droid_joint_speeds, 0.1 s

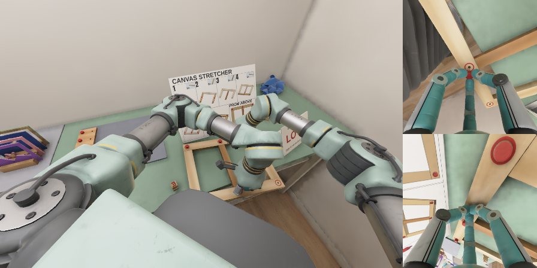R joints 77 3 -87 62 -114 79 7, 568 109 882, 1 38 -93, -88 -43 -19, 0, tips 0 -6 146, 4 3 146, -6 2 147. L joints 74 14 -86 122 -146 122 107, 341 1 909, 1 0 -100, 74 68 0, 10, tips 0 12 147, 12 -7 147, -11 -7 146. Torso joints 385. Base. Head 27 48. Camera 94 34 1418, 59 30 -75, 45 -89 0

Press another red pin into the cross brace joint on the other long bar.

[0.00, 0.00, 0.00, 0.00, 0.00, 0.00, 0.00, 0.66, 0.000, 0.000, 0.000, 0.000, 0.000, 0.000, 0.000, 0.000, 0.000, -0.04, 0.01, -0.04, -0.03, -0.04, -0.04, -0.01, 1.00, 0.000, 0.000, 0.000, 0.000, 0.000, 0.000, 0.000, 0.000, 0.000, 0.000, 0.000, 0.000, 0.00, 0.00, 0.00]
